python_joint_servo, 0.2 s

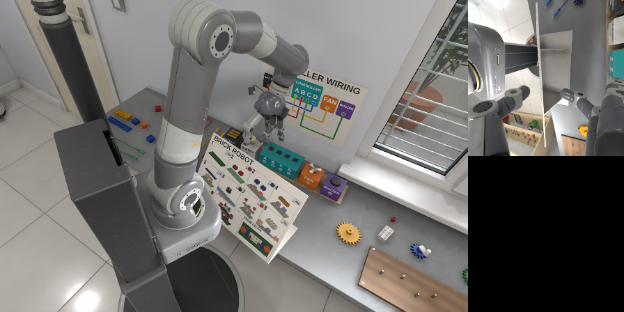R joints -13 11 2 113 -27 95 -25, 393 99 318, -40 -6 -91, 90 17 -40, 58, tips 0 -43 172, 30 118 163, 0 39 173, -30 121 161. Torso joints 730. Base. Camera -70 -451 992, 39 56 -73, 85 -52 5
arm.servo_j([-0.223, 0.187, 0.038, 1.980, -0.466, 1.664, -0.436])
arm.gripper.move(0.058)
arm.move_thumb(0.000, -0.043, 0.172)
arm.move_index(0.030, 0.118, 0.163)
arm.move_middle(0.000, 0.039, 0.173)
arm.move_ring(-0.030, 0.121, 0.161)
torso.move(0.730)
base.move(0.000, 0.000, 0.000)

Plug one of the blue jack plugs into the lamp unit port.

arm.servo_j([-0.186, 0.225, 0.018, 1.972, -0.543, 1.718, -0.554])
arm.gripper.move(0.055)
arm.move_thumb(0.000, -0.046, 0.172)
arm.move_index(0.030, 0.125, 0.157)
arm.move_middle(0.000, 0.043, 0.173)
arm.move_ring(-0.030, 0.125, 0.157)
